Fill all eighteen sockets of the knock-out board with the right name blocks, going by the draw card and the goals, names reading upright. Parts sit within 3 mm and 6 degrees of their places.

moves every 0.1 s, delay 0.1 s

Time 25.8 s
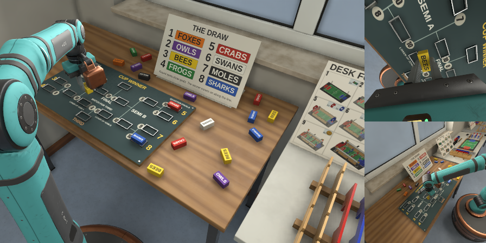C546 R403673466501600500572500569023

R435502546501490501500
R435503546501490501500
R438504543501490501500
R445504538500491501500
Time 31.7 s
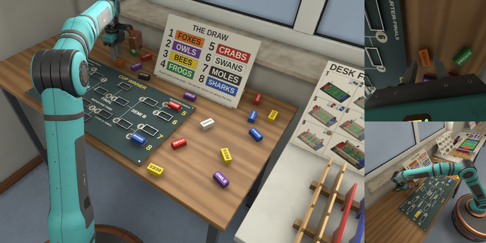C546 R424679531500600500534500594042

hold
R501508498500499500500
R501516497
R501520498
R500517498
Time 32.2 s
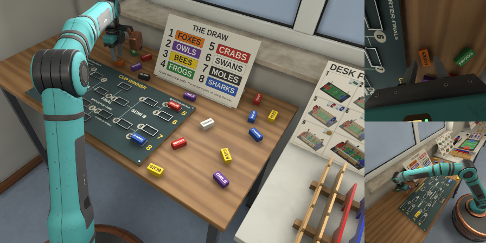C546 R424682531500600500533500594042

R500510498
hold
hold
hold
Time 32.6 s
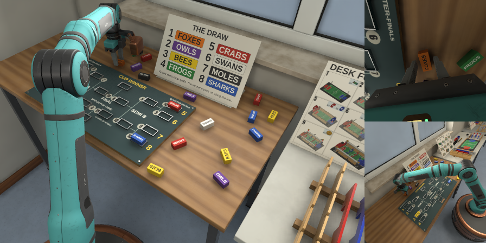C546 R425686530500600500533500594042

hold
R500498499500500500460
R500498499500500500460
R500498499500500500471
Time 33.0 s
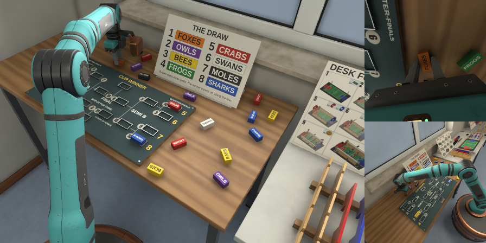C546 R425686530500600500533500594023

hold
R500491499
R500478499
R497471498500493500500
R492472497500480500500
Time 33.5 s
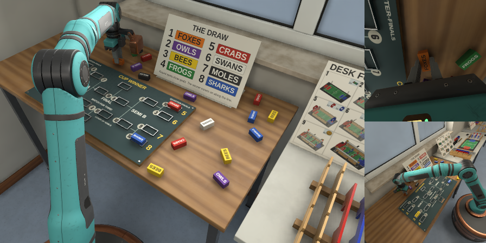C546 R425684531500600500533500594023

R486479495500467500500
R481484495500458500500
R479487494500453500500
R478489494500451501500
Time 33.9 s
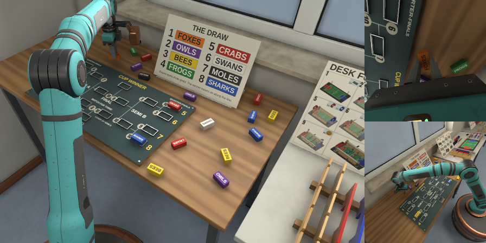C546 R421677529501600500500500600023

R478491494500450501500
R478492493500449501500
R478493493501449500500
R478494493501449500500
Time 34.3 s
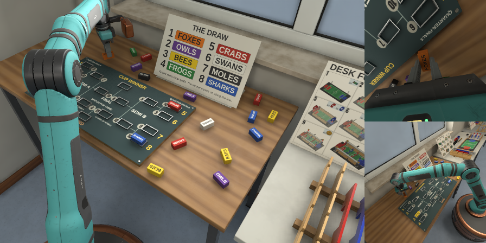C546 R414675528500600499449501586023

R478494493501449500500
R478495494500449500500
R478495494500449500500
R477496494500449501500
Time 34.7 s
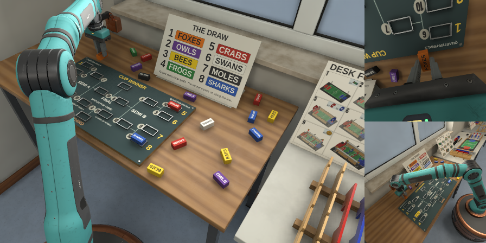C546 R407674526501600500412500547023

R478496493500450501500
R478496493500450501500
R478497493500450500500
R477499494500449500500
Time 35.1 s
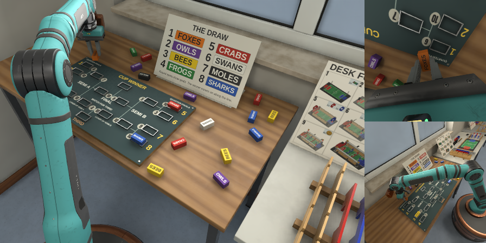C546 R400673524500600500400500495023

R478500494500449500500
R478502494500449500500
R480502494500452501500
R481503494500457501500
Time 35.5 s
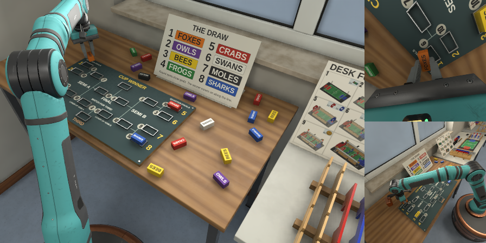C546 R394674523500600500417500444023

R486506495500467500500
R492513496500480500500
R496516498
R499515498
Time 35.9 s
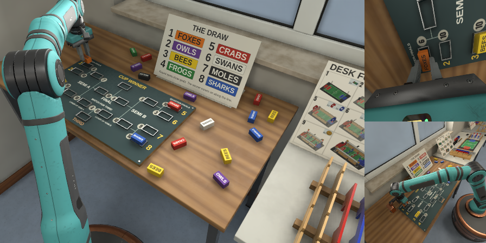C546 R389676522500600500441500419023

R499510499
hold
hold
hold
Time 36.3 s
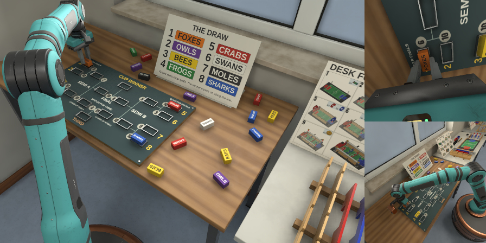C546 R389680522500600500442500419023

hold
R500500499500499500500
R499502499
R499506500
R499509499
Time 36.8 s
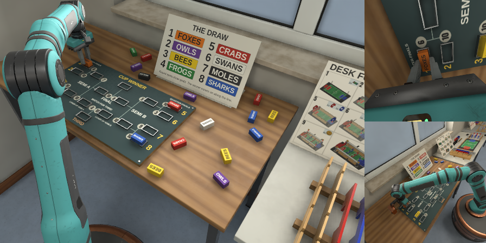C546 R389681522500600500442500418023

R500508499
hold
hold
R500500499
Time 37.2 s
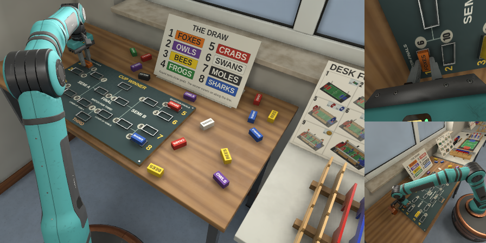C546 R389683522500600500443500418023

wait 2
R500500499500500500540
R500500499500500500540
R500500499500500500533
hold
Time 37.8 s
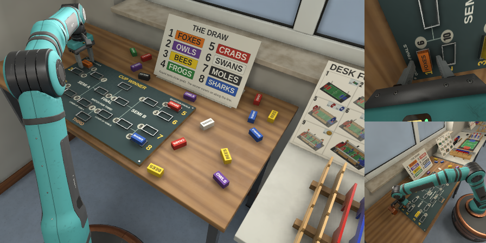C546 R389684522500600500443500418064

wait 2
R500492499
R500482499
R508475503500495499500
R522474512499487498500
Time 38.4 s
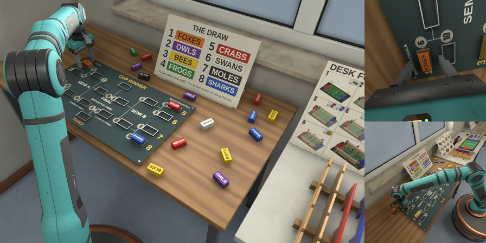C546 R389682522500600500443500418066

R537478521499478497500
R549484529498472496500
R555488532498468495500
R557491533498467494500
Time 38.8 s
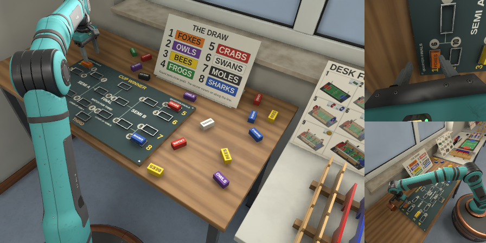C546 R397675527502600499458500409066

R558494534499466494500
R559496535499466493500
R559498535500466493500
R559501536501466493500
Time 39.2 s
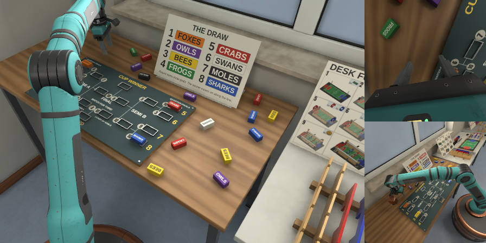C546 R415673538508600499493500400066

R555503534501468494500
R549506530501472495500
R537509523501479496500
R524513514501487497500
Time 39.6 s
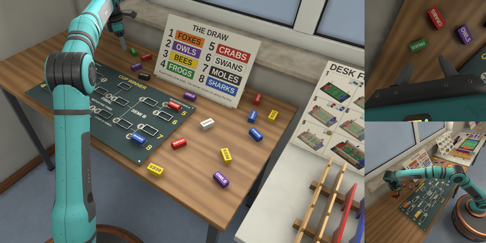C546 R432675549514599504527500404066

R513512506
hold
hold
R500500499
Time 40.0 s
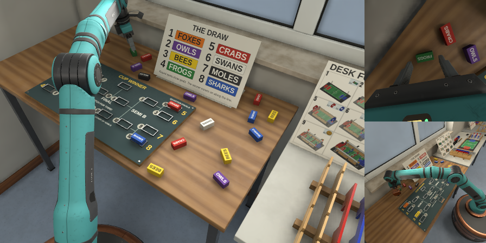C546 R438679553516599506538500407066

hold
hold
R501508500
R503517500500499500500
R503521501
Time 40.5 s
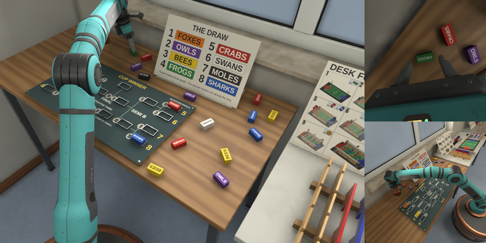C546 R438679553516599506538500407066

R503518501
hold
R501504499
hold
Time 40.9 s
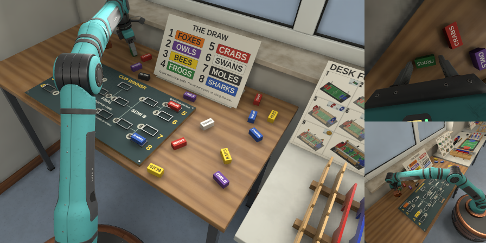C546 R439686554516599506539499408066

hold
hold
R500498499501500500460
R500498499501500500460
